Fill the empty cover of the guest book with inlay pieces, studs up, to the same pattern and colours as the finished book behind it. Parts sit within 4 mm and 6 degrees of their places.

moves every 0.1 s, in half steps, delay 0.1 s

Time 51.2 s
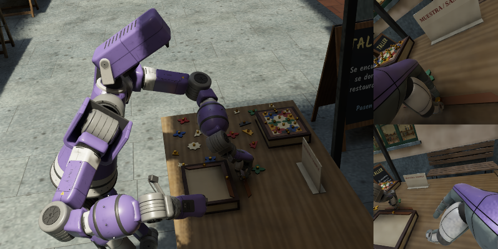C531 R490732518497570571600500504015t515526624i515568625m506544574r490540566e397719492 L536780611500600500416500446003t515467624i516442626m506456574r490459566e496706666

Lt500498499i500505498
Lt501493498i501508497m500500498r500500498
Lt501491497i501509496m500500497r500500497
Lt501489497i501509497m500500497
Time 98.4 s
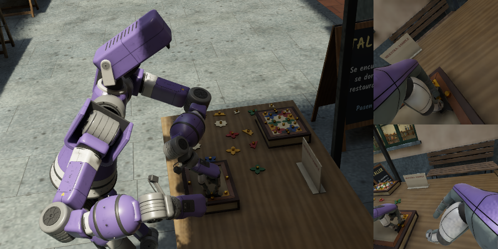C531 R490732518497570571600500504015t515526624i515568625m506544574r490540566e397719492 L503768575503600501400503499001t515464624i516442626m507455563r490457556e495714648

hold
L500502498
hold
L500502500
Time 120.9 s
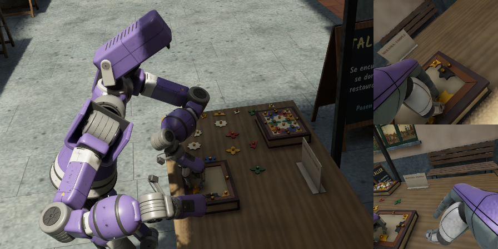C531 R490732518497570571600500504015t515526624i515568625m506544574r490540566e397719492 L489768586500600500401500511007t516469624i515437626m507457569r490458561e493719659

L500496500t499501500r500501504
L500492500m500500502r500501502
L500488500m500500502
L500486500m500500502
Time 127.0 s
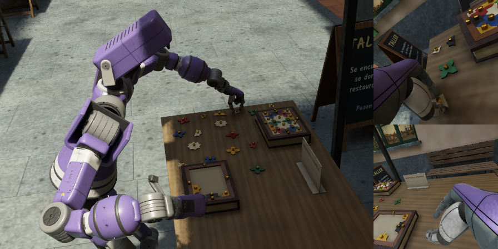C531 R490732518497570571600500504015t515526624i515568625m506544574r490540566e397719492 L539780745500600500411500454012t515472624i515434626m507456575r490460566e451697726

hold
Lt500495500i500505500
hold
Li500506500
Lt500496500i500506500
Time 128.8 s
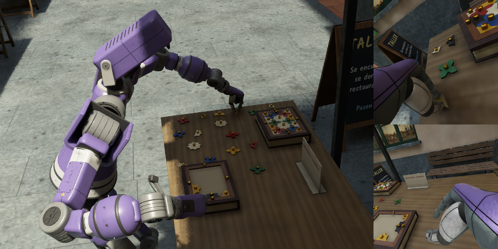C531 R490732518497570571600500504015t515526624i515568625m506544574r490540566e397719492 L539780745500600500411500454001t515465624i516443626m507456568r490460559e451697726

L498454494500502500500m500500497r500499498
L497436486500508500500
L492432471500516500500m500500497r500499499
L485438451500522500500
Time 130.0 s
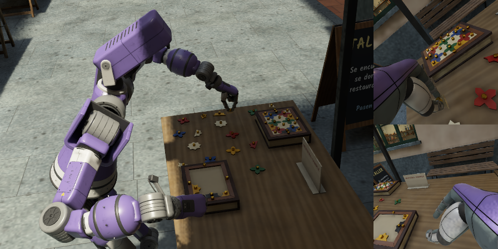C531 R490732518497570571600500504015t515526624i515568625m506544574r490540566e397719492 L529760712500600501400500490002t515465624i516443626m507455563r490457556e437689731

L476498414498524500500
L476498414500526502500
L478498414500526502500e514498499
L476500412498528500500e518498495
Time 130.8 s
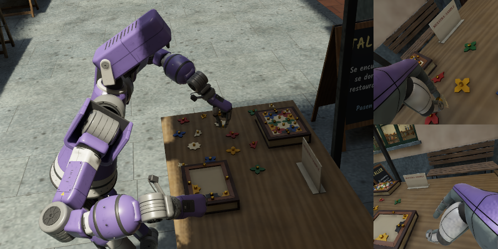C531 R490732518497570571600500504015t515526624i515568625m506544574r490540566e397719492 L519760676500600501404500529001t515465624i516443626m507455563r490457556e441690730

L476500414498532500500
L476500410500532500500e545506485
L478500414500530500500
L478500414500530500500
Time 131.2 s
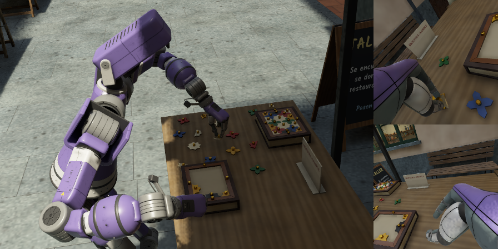C531 R490732518497571571600500504015t515526624i515568625m506544574r490540566e397719492 L514760657500600500414500551001t515465624i516443626m507455563r490457556e449692727

L476500414500530502500
L476500412500530502500
L476500414498530500500e559510464
L476500414498530500500t502491497
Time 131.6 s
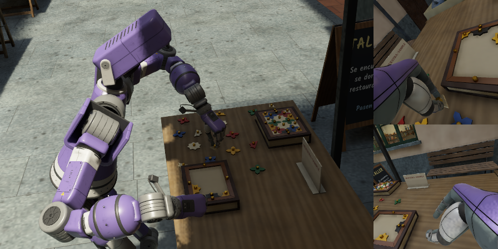C531 R490732518497571571600500504015t515526624i515568625m506544574r490540566e397719492 L509760638500600501427499568001t515465624i516443626m507455563r490457556e461695722

L476500416500530500500
L474500414500530500500
L474502414500530500500
L476502414498528500500e558508440
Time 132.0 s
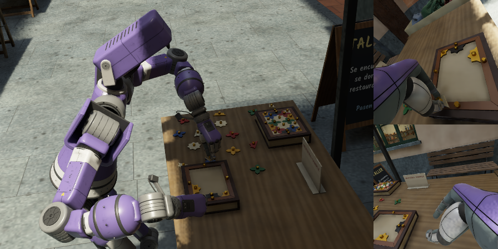C531 R490732518497571571600500504015t515526624i515568625m506544574r490540566e397719492 L503760620500600501444499583001t515465624i516443626m507455563r490457556e474698712

L476502414498526500500e557506434
L476502412500524500500
L476500414500524500500
L476502416500524500500
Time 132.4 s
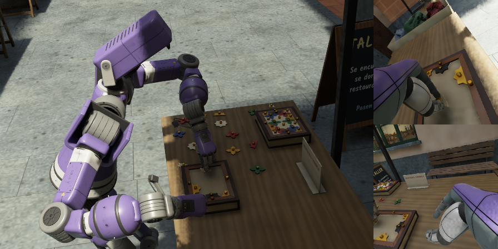C531 R490732518497571571600500504015t515526624i515568625m506544574r490540566e397719492 L498761601500600501462500592001t516465624i516443626m507455563r490457556e486700698

L476502414498524500500
L478502414498522500500
L479508420500520500500e527504422
L484516437500516500500e518506435
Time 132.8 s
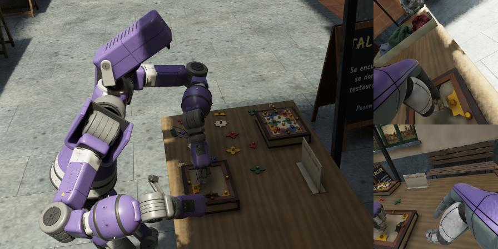C531 R490732518497571571600500504015t515526624i515568625m506544574r490540566e397719492 L493761583500600500478500598001t516465624i516443626m507455563r490457556e494702681

L489522457498510500500e507512456
L491526477
L497520490500502500500
L500512496
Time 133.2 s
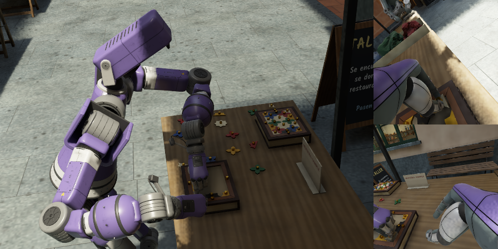C531 R490732518497571571600500504015t515526624i515568625m506544574r490540566e397719492 L490765573500600500486500599001t516465624i516443626m507455563r490457556e496704671

L500502498
hold
hold
L502500500498502500500
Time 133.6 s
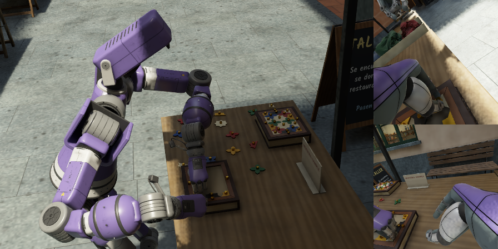C531 R490732518497570571600500504015t515526624i515568625m506544574r490540566e397719492 L490767573500600501487499599001t516465624i516443626m507455563r490457556e496705670

L502500502500506500500
L502500502
L502500500500502500500
L500502500
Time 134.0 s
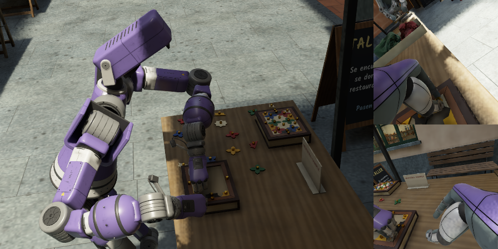C531 R490732518497570571600500504015t515526624i515568625m506544574r490540566e397719492 L490767573500600501489499599001t516465624i516443626m507455563r490457556e497704670

L500504500
L500504500t500492498
L500504500
hold
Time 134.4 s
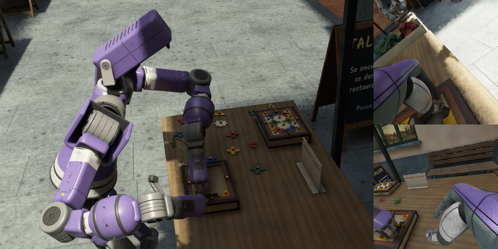C531 R490732518497570571600500504015t515526624i515568625m506544574r490540566e397719492 L490767573500600500489500599001t516465624i516443626m507455563r490457556e496705670

L500502500
L500502500
L500504500
hold
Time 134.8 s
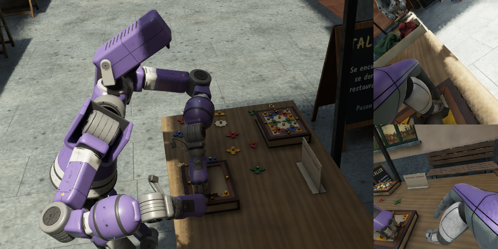C531 R490732518497570571600500504015t515526624i515568625m506544574r490540566e397719492 L490768573500600500489500599001t515465624i516443626m507455563r490457556e496705670

L498502498
hold
hold
hold
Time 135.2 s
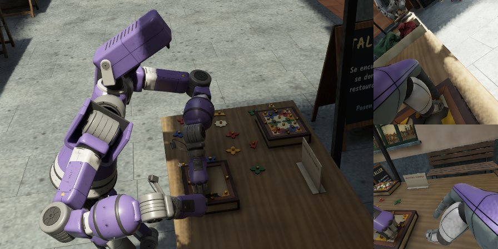C531 R490732518497570571600500504015t515526624i515568625m506544574r490540566e397719492 L490768573500600500489500599001t515465624i516443626m507455563r490457556e496705670

Lt501496499i501505499
Lt500499500i500501500
Lt500501500i500499500
Lt500502500i500498500
Lt500502500i500498500
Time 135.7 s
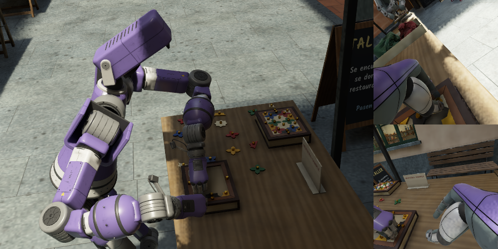C531 R490732518497570571600500504015t515526624i515568625m506544574r490540566e397719492 L490768573500600500489500599003t515467625i516442627m507455563r490457556e496705670

Lt500503500i499497500
Lt500504500i499495499m500501504r500501504
Lt500502500r500501505
Lt501500500m500501508r500501506
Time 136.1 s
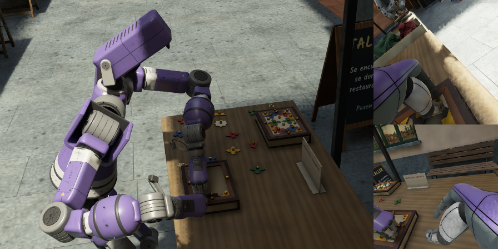C531 R490732518497570571600500504015t515526624i515568625m506544574r490540566e397719492 L490768573500600500489500599007t515470625i515440626m507455563r490457556e496705670

Lt500498500i500499500m499500505r500501506
Lm499499504r500501505
L500498500t500499500m500500502r500501504
L500496500m500500502
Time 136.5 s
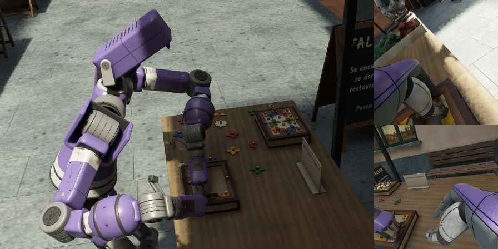C531 R490732518497570571600500504015t515526624i515568625m506544574r490540566e397719492 L490768573500600500489500599008t515469625i515436626m506456570r490459564e496705670

L500492500m500500502
L500488500m500500502
L500484500
L500482500
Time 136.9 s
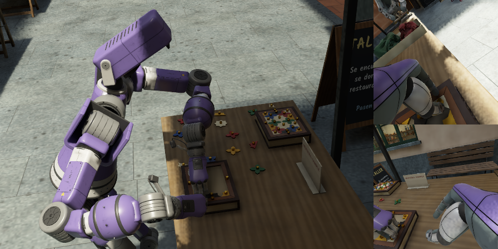C531 R490732518497570571600500504015t515526624i515568625m506544574r490540566e397719492 L490767573500600500489500599008t515469625i515437626m506456573r490460566e496705670

L500482500m500500501
L500488500
L500494500
hold
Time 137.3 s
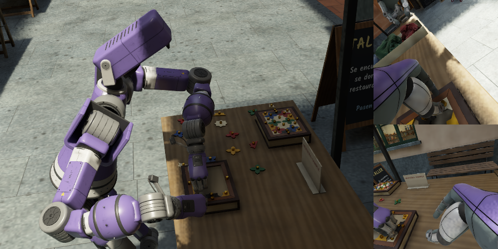C531 R490732518497570571600500504015t515526624i515568625m506544574r490540566e397719492 L490763573500600500489500599008t515469625i515437626m506456574r490460566e497703670

hold
hold
L497494516t500504500i500497500
L492490534
L488488555
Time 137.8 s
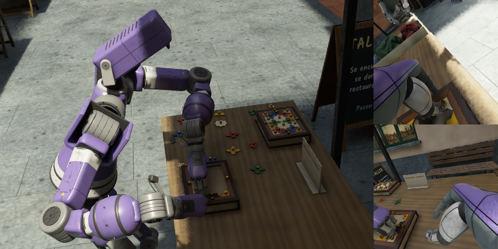C531 R490732518497570571600500504015t515526624i515568625m506544574r490540566e397719492 L490763574500600500489500599008t515470625i515436626m506456574r490460566e497702671

L483490571500498500500
L480492585e472484584
L478496589500498500500e464484586
L478498591500498500500e456486587
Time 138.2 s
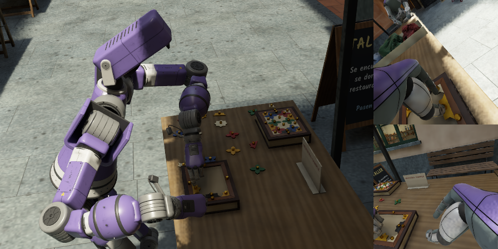C531 R490732518497570571600500504015t515526624i515568625m506544574r490540566e397719492 L487761588500600500488500599013t515473625i515434626m506456574r490460566e492700686

L478500589e446486587
L478502591502498502500e438484584
L480500589e432480582
L480504587502498500500e427482577
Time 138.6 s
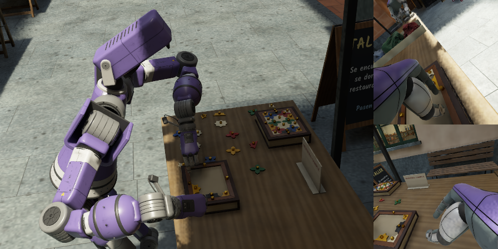C531 R490732518497570571600500504015t515526624i515568625m506544574r490540566e397719492 L482760607501600500487501599013t515473625i515434626m506456574r490460566e481697705

L480506585500496500500e417482573
L480518583
L481530581
L484538565
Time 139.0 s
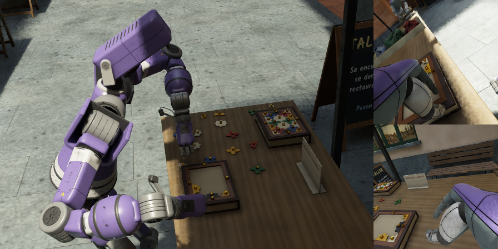C531 R490732518497570571600500504015t515526624i515568625m506544574r490540566e397719492 L478762626501600499485501599013t515473625i515434626m506456574r490460566e463694720

L489540549502498500500
L494536536
L498528524
L499514512
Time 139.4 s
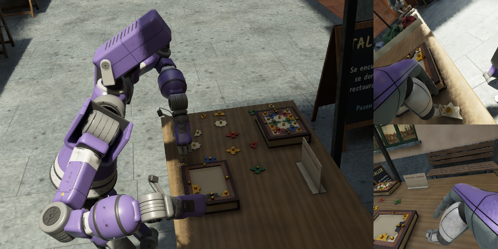C531 R490732518497570571600500504015t515526624i515568625m506544574r490540566e397719492 L475770637501600500484500599013t515473625i515434626m506456574r490460566e452694726

hold
hold
L500500498
hold
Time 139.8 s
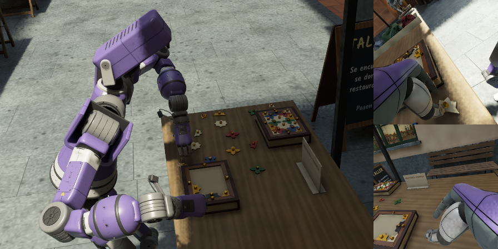C531 R490732518497570571600500504015t515526624i515568625m506544574r490540566e397719492 L475772639500600500484500599013t515473625i515434626m506456574r490460566e451694727

hold
L500504500
L500510500
L500512500
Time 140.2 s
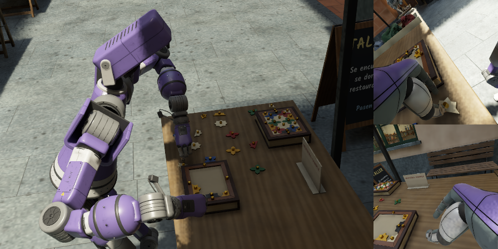C531 R490732518497570571600500504015t515526624i515568625m506544574r490540566e397719492 L475772638501600500484500599013t515473625i515434626m506456574r490460566e451694727

L502512500
L502512500
L502512502
L502512502
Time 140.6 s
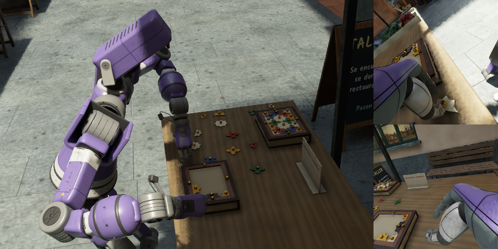C531 R490732518497571571600500504015t515526624i515568625m506544574r490540566e397719492 L475775638500600500484500599013t515473625i515434626m506456574r490460566e452695726

L500512500
L500510498
L500510500
L500512500
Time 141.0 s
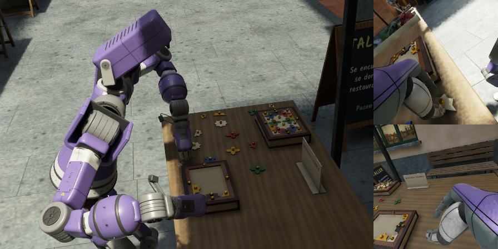C531 R490732518497570571600500504015t515526624i515568625m506544574r490540566e397719492 L476777638500600500484500599013t515473625i515434626m506456574r490460566e452696726

L500512500
L500510500
L500506502
hold
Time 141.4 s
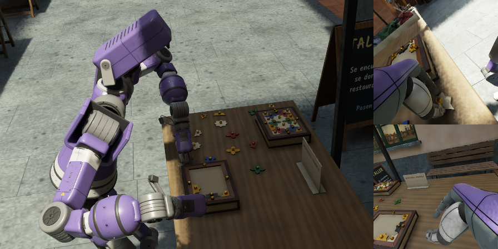C531 R490732518497570571600500504015t515526624i515568625m506544574r490540566e397719492 L475780639500600500484500599013t515473625i515434626m506456574r490460566e453697725

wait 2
Lt500494500i500505500
Lt500493500
Li500506500
Lt500494500i500506500
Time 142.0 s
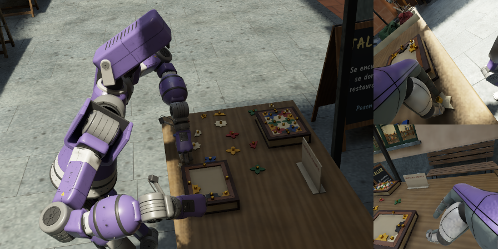C531 R490732518497570571600500504015t515526624i515568625m506544574r490540566e397719492 L475780639500600500484500599008t515469625i515437626m506456574r490460566e453697725

Lt500495500i500506500
Lt500499500i501507500
L500502500t500500499i501508499
Lt501494498i501505498
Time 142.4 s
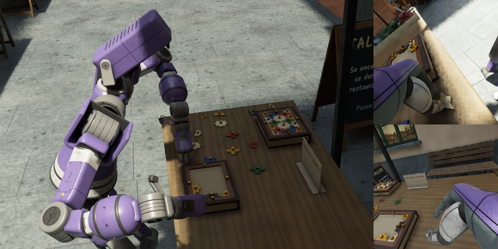C531 R490732518497570571600500504015t515526624i515568625m506544574r490540566e397719492 L475780639501600500484500599002t515466625i516442627m506456574r490460566e453697725

L500502500500500502500t501488497i501508497m500501498r500500499
Lt501485496i501509496m500500497r500500497
Lt501487496i502511496
L500496500m500500497r500500497
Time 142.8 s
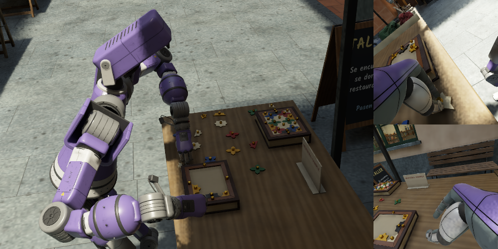C531 R490732518497570571600500504015t515526624i515568625m506544574r490540566e397719492 L475780639500600500484500599002t515466625i516442626m506456573r490459565e453697725

L500482500m500500497r500500497
L502462496t501491498i501509497m500500497
L507442492500502500500t501493499i501507498m500500497r500500497
L515432481500508500500m500500497r500499498e516472497
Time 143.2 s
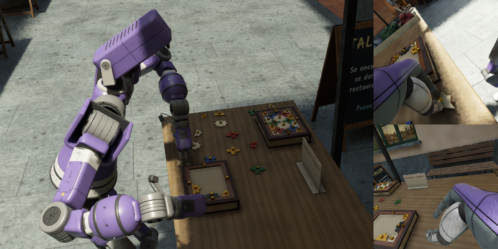C531 R490732518497570571600500504015t515526624i515568625m506544574r490540566e397719492 L476776638500600500484500599001t514465625i516442626m507456569r490459561e452696726

L528436466500516500500t501493498m500500499e545472483
L537448452500522500500r500499500e568478468
L540468449500528500500
L537484450500530500500
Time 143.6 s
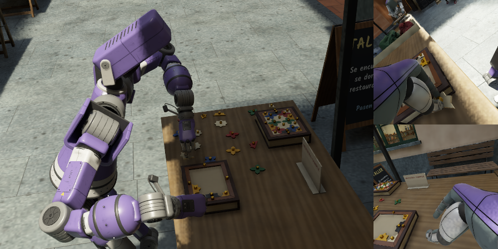C531 R490732518497571571600500504015t515526624i515568625m506544574r490540566e397719492 L481763632500600500494500600001t515465625i516442626m507456567r490458559e460691723

L539490452500532500500
L537496454500532500500t500492498i501508498r500500501
L537498450500532500500t501492498i502509497
L537500450500532500500t501491498i502510497m500500499r500500499
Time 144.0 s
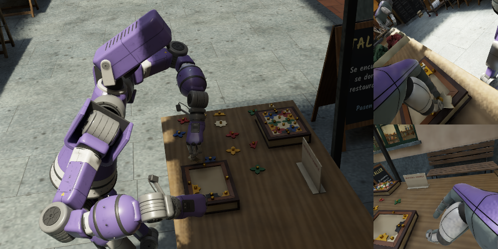C531 R490732518497571571600500504015t515526624i515568625m506544574r490540566e397719492 L489760622500600500517500599001t515465625i516442626m507456567r490458560e475690712

L537498452500532500500t501490497m500500498
L537498452498532500500t501488496i501510496m500500497r500499497
L537500450498532500500e547508431
L539502451500532498500i501511496m500499498r500499498
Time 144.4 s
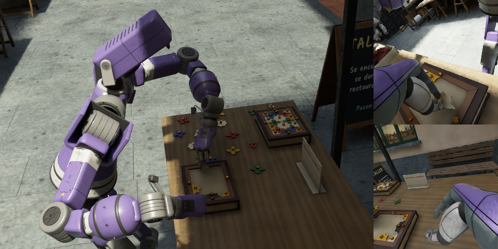C531 R490732518497571571600500504015t515526624i515568625m506544574r490540566e397719492 L497760611500600500540500591001t515465625i516443626m507456565r490458558e486692699

L542500449500532498500t501489497
L540500449500532498500
L542502445500532498500
L542508447500528500500
